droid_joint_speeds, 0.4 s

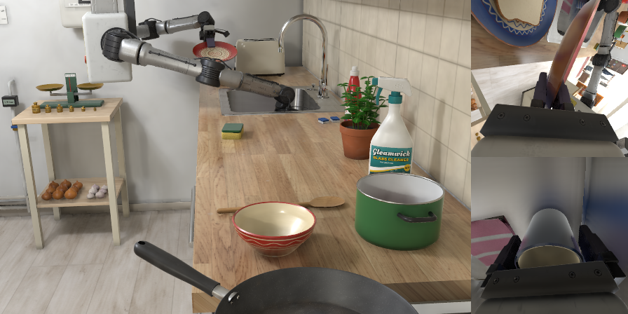R joints 74 21 -97 31 94 -70 19, 692 -313 790, 0 0 -100, -15 -99 0, 94. L joints 83 68 -75 100 128 -75 30, 496 305 1096, 0 -72 -70, 0 -70 72, 13. Torso joints 399. Base. Camera 57 -2381 1415, 19 93 -32, 98 -21 -2

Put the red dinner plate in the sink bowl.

[0.08, 0.09, 0.01, 0.18, -0.03, -0.07, 0.09, 0.00, 0.00, -0.01, 0.00, 0.00, 0.00, 0.00, 0.00, 1.00, 0.000, 0.000, 0.000, 0.000]
